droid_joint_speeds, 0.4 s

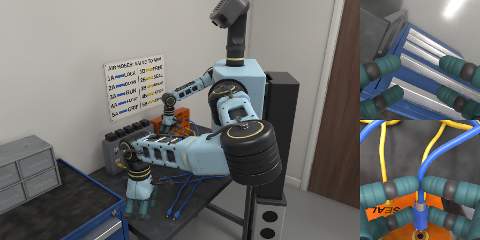R joints 23 77 -50 108 69 -70 -31, 381 -381 917, 1 -1 -100, 48 88 0, 0, tips 19 -8 109, 19 8 108, -19 13 108, -19 -12 107. L joints 75 104 -91 136 81 -76 -57, 294 371 1030, 0 0 -100, -1 100 0, 33, tips 19 25 110, 19 -25 110, -19 -25 110, -19 25 109. Torso joints 831. Base. Camera 84 919 1549, 17 -91 -37, -99 -17 -2

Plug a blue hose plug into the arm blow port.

[0.07, -0.10, 0.02, -0.17, 0.02, -0.07, -0.12, 1.00, 0.000, 0.000, 0.000, 0.000, 0.000, 0.000, 0.000, 0.000, 0.000, 0.000, 0.000, 0.000, 0.00, 0.00, 0.00, 0.00, 0.00, 0.00, 0.00, 0.70, 0.000, 0.000, 0.000, 0.000, 0.000, 0.000, 0.000, 0.000, 0.000, 0.000, 0.000, 0.000, 0.000, 0.000, 0.000, 0.000]
